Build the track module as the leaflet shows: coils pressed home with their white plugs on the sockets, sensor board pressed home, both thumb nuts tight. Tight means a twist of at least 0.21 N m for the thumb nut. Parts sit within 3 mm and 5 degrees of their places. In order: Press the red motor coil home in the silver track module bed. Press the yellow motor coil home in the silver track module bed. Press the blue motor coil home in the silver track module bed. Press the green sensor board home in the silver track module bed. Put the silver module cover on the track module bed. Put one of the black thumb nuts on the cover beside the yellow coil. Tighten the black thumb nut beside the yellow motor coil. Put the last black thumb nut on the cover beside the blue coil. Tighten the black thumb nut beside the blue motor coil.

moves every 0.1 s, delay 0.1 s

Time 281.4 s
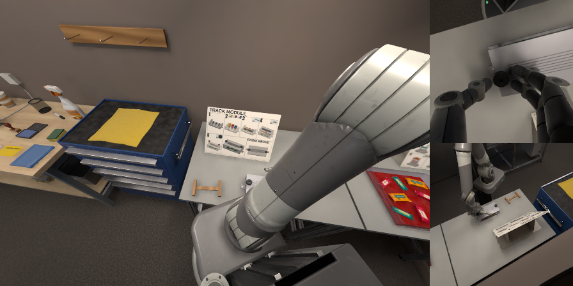C551 R596676325500600499406501534035t500470676i530528678m500528678r470624657e551527288

R497500500500458500500
R499500500500478500500
hold
hold
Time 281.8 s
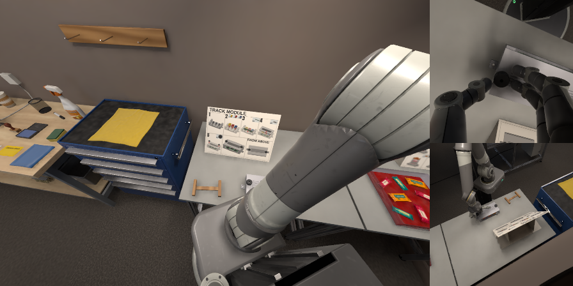C551 R594676325501600499401501485035t500470676i530528678m500528678r470624657e551527287

R500500500501503501500t500502500i500497500m500497500
R500500500501504501500t500510500i500489500m500489500
R500500500500505500500t500511500i500488500m500488500
R501499501500510500500t500511500i500494500m500494500e501500498
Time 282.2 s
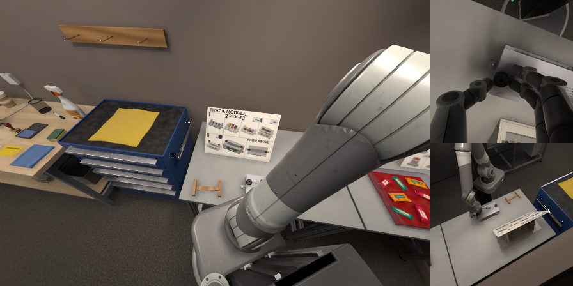C551 R594676325500600500401500489024t500475676i530522678m500522678r470624657e551527287

R502499500500526500500t500501500
R503500499500542500500t500507497i500495498m500492497r500497502
R503500499500550500500t500515493i500488495m500485494r500493506
R503500498500552500500t500521490i500484493m500482492r500492506
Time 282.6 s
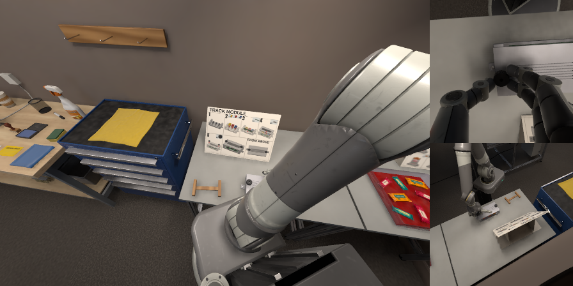C551 R596676326500600500407500536019t500477676i530515677m500519678r470622659e551527287

R503500497500553500500t500521491i500488495m500483493r500492506
R501500496500553500500t500521491i500488495m500482493r500492506
R500499496500553500500r500492505
R500499496500553501500r500492505
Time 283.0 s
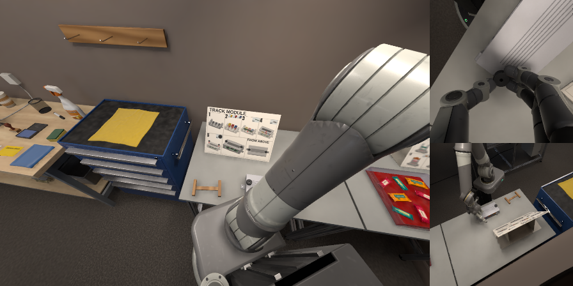C551 R597676324500600500461500592016t500478675i530513676m500518678r470613666e551527289

R499499496500552501500r500492505
R498499496499551500500t500521491i500489496r500492505
R497499497499551500500r500492504
R496499497500551500500r500491504
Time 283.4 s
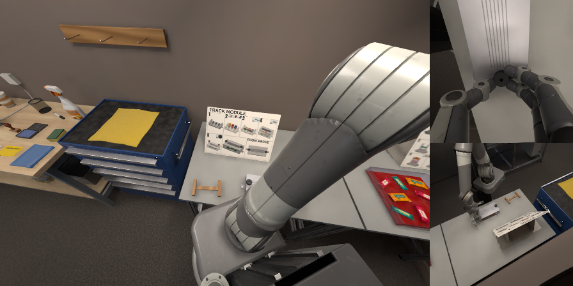C551 R598676322500600500538500592016t500478675i530513676m500518678r470603672e550527290

R496500498500551500500
R496500499500550500500e497499499
R496499500500550500500
R496499501500550500500
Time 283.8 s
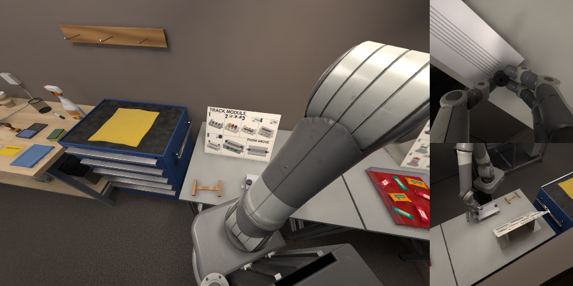C551 R597676321500600500592500539016t500479675i530513676m500518678r470595675e548527291

R496499502500549500500
R497499503500548500500
R497499503500548500500
R498498504500548500500
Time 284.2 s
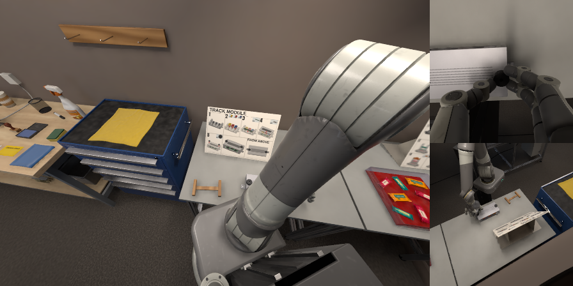C551 R595676320499600500594500466016t500479675i530513676m500518678r470595675e546526292

R498498505500548499500
R499499505500548499500
R500499505501548500500
R501498505501549500500
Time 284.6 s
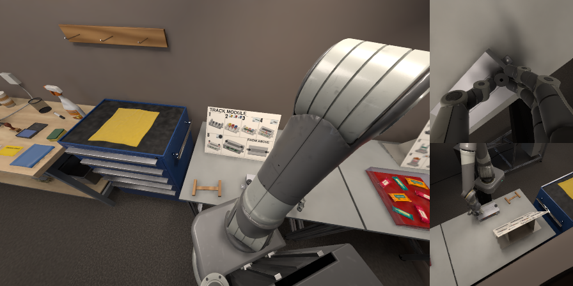C551 R593676321500600500547500412016t500479675i530513677m500518678r470595675e545526293

R501498505500549499500
R502499505500550499500
R503499504501550500500e500500502
R504499503501550500500e500500502
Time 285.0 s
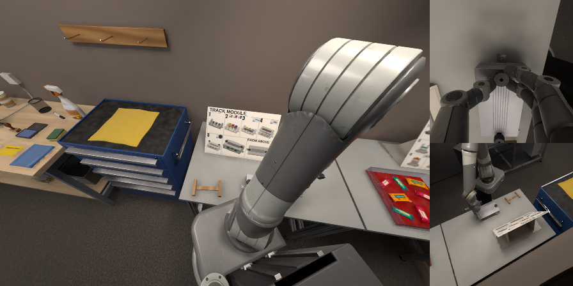C551 R592676323500600500473500404016t500479675i530513677m500518678r470595675e543526295

R504499503500543500500e499501504
R503499501500523499500
hold
R502499499500501500500
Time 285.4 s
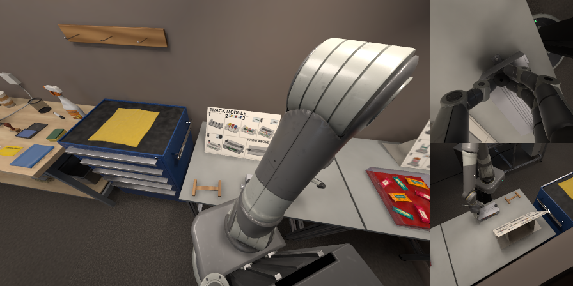C551 R593676324500600500431500427016t500479675i530513677m500518678r470595675e543527296

hold
hold
R501499498500498499500t500513495i500493497m500489496
R501499498500496499500t500502499i500499499m500498499
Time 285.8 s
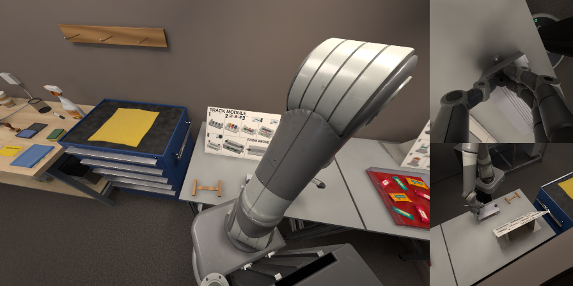C551 R593676325500600500431500428016t500479675i530513677m500518678r470595675e543527297

R501499498500494500500t500499500i500501500m500501500
R501499498500490500500t500498500i500502500m500502500
R500500497500475500500t500497500i500503500m500503500
R500500496501458500500t500494500i500509500m500506500r500505498
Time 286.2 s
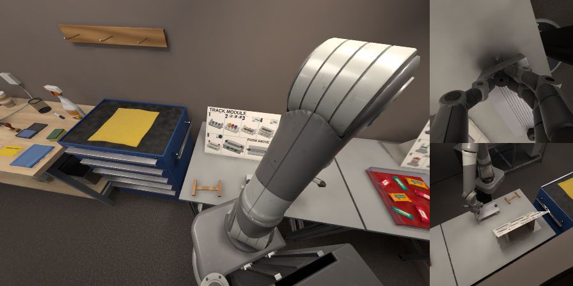C551 R593676324500600500442500418022t500476676i530515677m500521678r470595675e543527296

R500500495501451500500t500493500i500510501m500507500r500515492
R500500496500450500500i500509501m500505500r500517491
R500500496500450500500t500499500m500502500r500516490
R502500496500451500500r500513491
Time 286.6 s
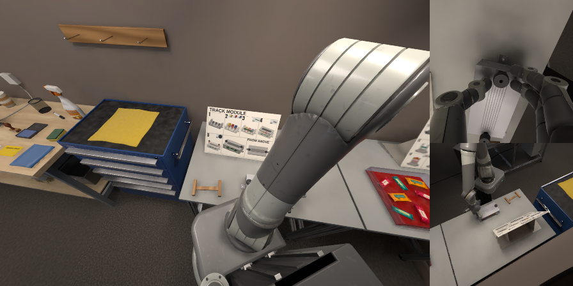C551 R593676322500600500513500401035t500469676i530525678m500528678r470610668e544526294

R503500496500452500500r500511491
R503500498500453500500i500501500r500508494
R503500499500453500500
R503500498500452500500r500502498
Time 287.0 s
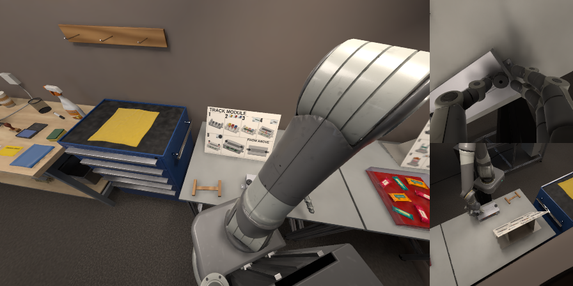C551 R594676321500600500577500436034t500470676i530527678m500528678r470624658e545526292

R503500498500452500500
R504500500500452500500
R504499501500453500500
R504499501500452500500
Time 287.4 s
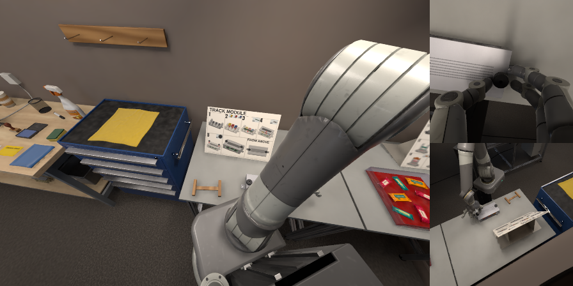C551 R596676321500600500600500505034t500470676i530527678m500528678r470624657e547526291

R504500501500451500500
R503500502500451500500
R503500503500450500500e506500496
R502500503500450500500
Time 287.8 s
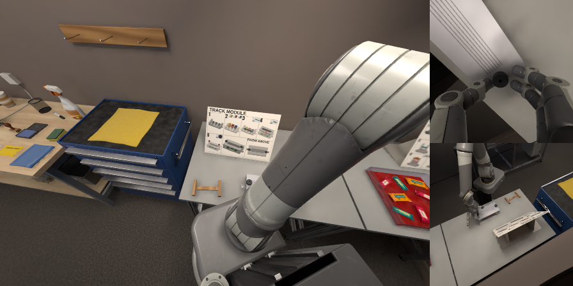C551 R597676322500600500569500572034t500470676i530527678m500528678r470624657e548527291

R502500504500449500500
R501500505500448500500
R499500505500448500500
R499500504500448500500
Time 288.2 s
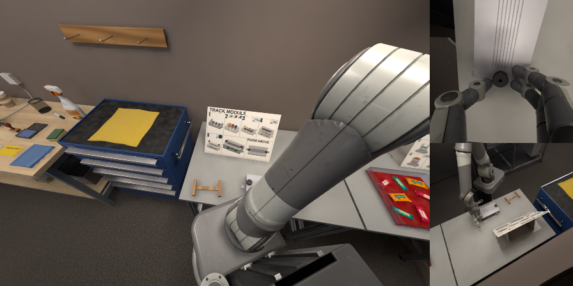C551 R598676324500600500497500600034t500470676i530527678m500528678r470624657e551527290

R498500503500448500500
R497500503500448500500
R496500502500448500500
R496500502500448500500
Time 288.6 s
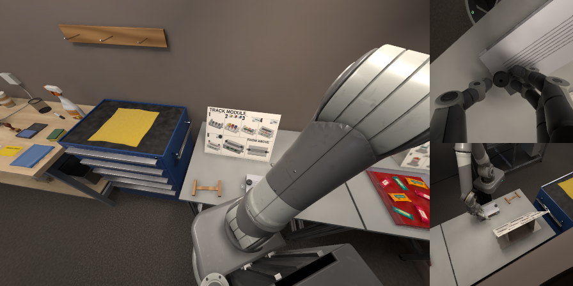C551 R596676325500600499425501566034t500470676i530527678m500528678r470624657e552527289

R496500502500449500500
R496500501500449500500
R497500500500460500500
R498500499500481500500
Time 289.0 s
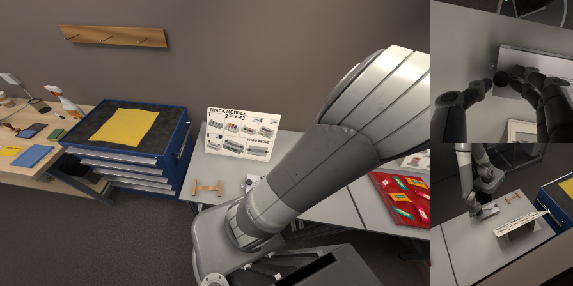C551 R595677325501600499400501495034t500470676i530527678m500528678r470624657e552527287

R499500500500495500500
R500500500
hold
R500500500500502501500t500507500i500493500m500492500
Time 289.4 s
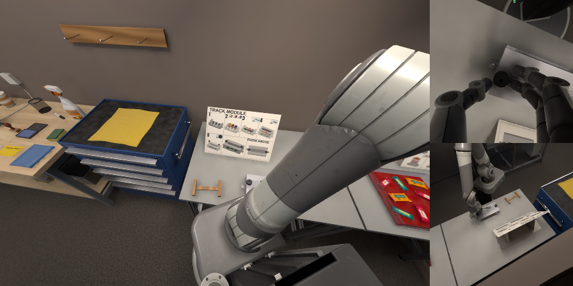C551 R594677325501600500401501485034t500470676i530527678m500528678r470624657e552527287

R500500500500503501500t500512500i500489500m500488500
R501500500500505500500t500512500i500489500m500488500
R501500500500506500500t500503498i500499499m500498498r500499501
R501500499500516500500t500509495i500497497m500492495r500495504
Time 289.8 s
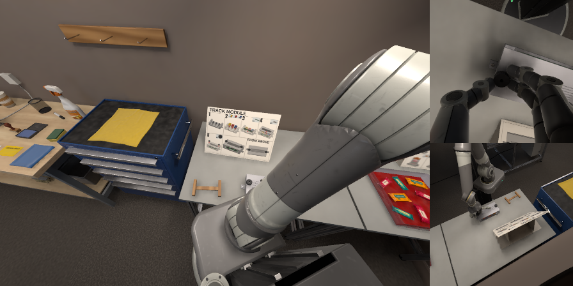C551 R595676325500600500400500491021t500477677i530517678m500521679r470624657e552527287

R502500499500534500500t500517491i500491495m500486493r500493506e501500499
R504500499500548500500t500519492i500489496m500484494r500492506
R504499497500553500500t500519492i500490497m500484494r500492506
R502499497500553500500t500518493m500484495r500492506
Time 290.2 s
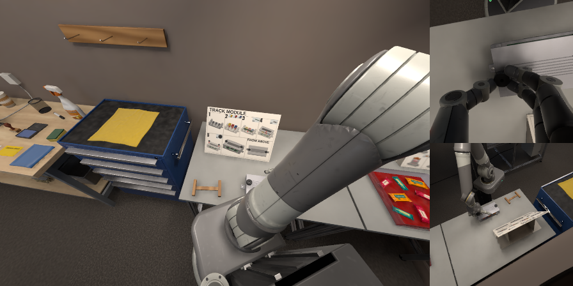C551 R596677325500600500411500545017t500479674i530514675m500519677r470617663e553527287

R501499496500553500500r500492505
R500498495500553500500r500492505
R500499495500553500500r500492505
R499499496499553500500r500492504
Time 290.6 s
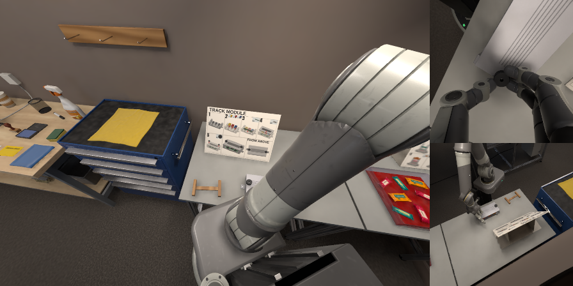C551 R598677324500600500471500596016t500479675i530513675m500519677r470607669e551527289

R498499496499552500500r500492504
R498499497500551500500r500493504
R497499498500550500500
R496499498500550500500t500519492r500496502
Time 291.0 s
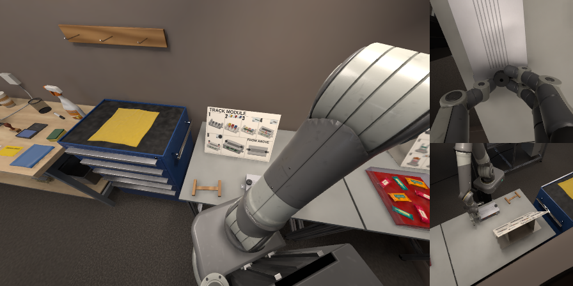C551 R598677322500600500547500588016t500479675i530513675m500519677r470598674e550527290

R496499499500551500500
R496499500500551500500
R496499501500550500500
R496499502500549500500
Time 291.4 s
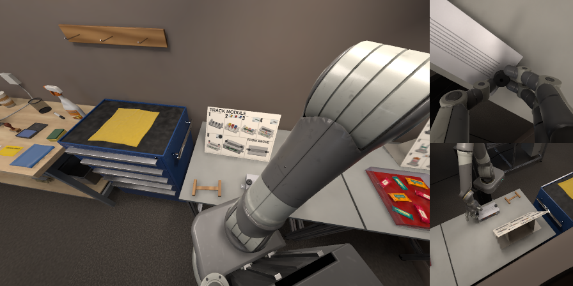C551 R596677320500600500595500530016t500479675i530513675m500519677r470595676e548527291

R496499503500548500500
R496499503500548500500
R497499504500548500500e498499500
R498499504500548500500
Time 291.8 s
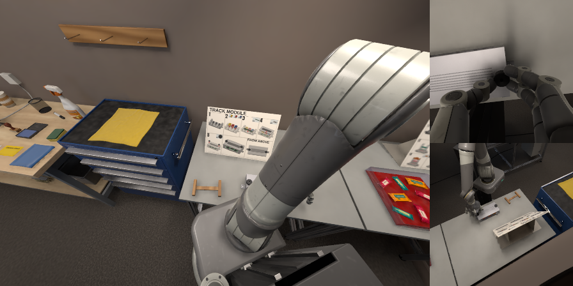C551 R594677320500600500591500458016t500479675i530513675m500519677r470595676e546526292

R498499504500549500500
R499499505500548500500
R500499504500548500500
R501499504501549499500
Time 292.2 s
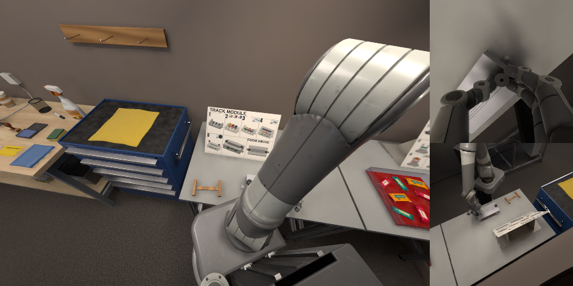C551 R593677321500600500538500408016t500479675i530513675m500519677r470595676e545526293

R501499504501550499500
R502499504500550500500
R503499503500550500500
R504499503500549500500
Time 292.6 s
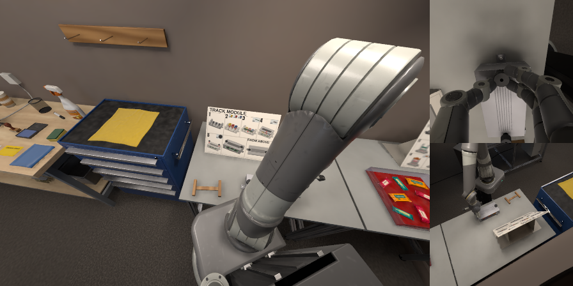C551 R592677323500600500464500407016t500479675i530513675m500519677r470595676e543527295

R503499501500534500500
Ri500491496
hold
hold
